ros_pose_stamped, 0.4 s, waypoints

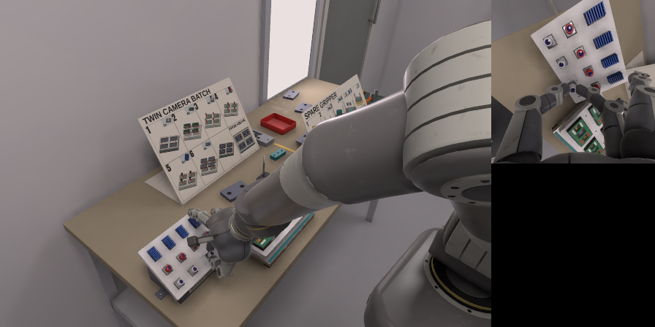R 500 219 102, 52 6 -85, 80 -39 46, 9, tips 0 -18 175, 30 105 172, 0 14 178, -30 100 174. Base. Camera 68 518 739, 59 -55 -59, -68 -73 0
pose: {position: {x: 0.5002, y: 0.2194, z: 0.1015}, orientation: {x: 0.799, y: 0.536, z: 0.242, w: 0.126}}
gripper: {position: 0.0087}
thumb: {thumb_x: 0.0000, thumb_y: -0.0177, thumb_z: 0.1752}
index: {index_x: 0.0303, index_y: 0.1047, index_z: 0.1718}
middle: {middle_x: 0.0000, middle_y: 0.0143, middle_z: 0.1775}
ring: {ring_x: -0.0303, ring_y: 0.1001, ring_z: 0.1743}
base: {forward: 0.0000, left: 0.0000, turn_left: 0.000}

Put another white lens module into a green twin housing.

pose: {position: {x: 0.5160, y: 0.1566, z: 0.1180}, orientation: {x: 0.811, y: 0.543, z: 0.192, w: 0.104}}
gripper: {position: 0.0000}
thumb: {thumb_x: 0.0000, thumb_y: -0.0105, thumb_z: 0.1723}
index: {index_x: 0.0303, index_y: 0.1001, index_z: 0.1745}
middle: {middle_x: 0.0000, middle_y: 0.0021, middle_z: 0.1726}
ring: {ring_x: -0.0303, ring_y: 0.0958, ring_z: 0.1763}
